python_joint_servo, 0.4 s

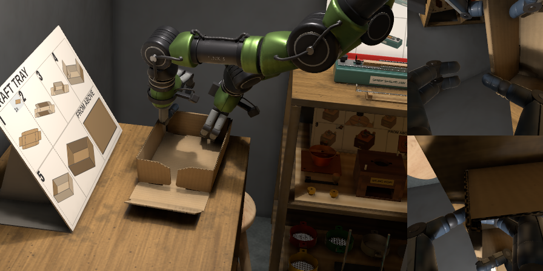R joints -35 7 77 -40 -95 -42, 499 -45 834, 36 3 -93, 7 100 6, 5, tips 0 -13 129, 12 9 127, -12 9 131. L joints -17 29 54 13 -77 -97, 574 -75 901, -23 -76 -61, 31 54 -78, 28, tips 0 18 124, 12 -28 131, -12 -28 130. Torso joints 743. Camera 404 1418 1642, 6 -87 -48, -99 -10 6
right.servo_j([-0.607, 0.121, 1.350, -0.692, -1.659, -0.741])
right.gripper.move(0.005)
right.move_thumb(0.000, -0.013, 0.129)
right.move_index(0.012, 0.009, 0.127)
right.move_middle(-0.012, 0.009, 0.131)
left.servo_j([-0.305, 0.504, 0.937, 0.222, -1.348, -1.700])
left.gripper.move(0.028)
left.move_thumb(0.000, 0.018, 0.124)
left.move_index(0.012, -0.028, 0.131)
left.move_middle(-0.012, -0.028, 0.130)
torso.move(0.743)

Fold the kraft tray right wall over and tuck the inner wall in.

right.servo_j([-0.605, 0.123, 1.349, -0.691, -1.659, -0.745])
right.gripper.move(0.000)
right.move_thumb(0.000, -0.008, 0.128)
right.move_index(0.012, 0.001, 0.123)
right.move_middle(-0.012, 0.003, 0.128)
left.servo_j([-0.300, 0.516, 0.888, 0.236, -1.323, -1.717])
left.gripper.move(0.058)
left.move_thumb(0.000, 0.053, 0.134)
left.move_middle(-0.012, -0.028, 0.131)
torso.move(0.742)
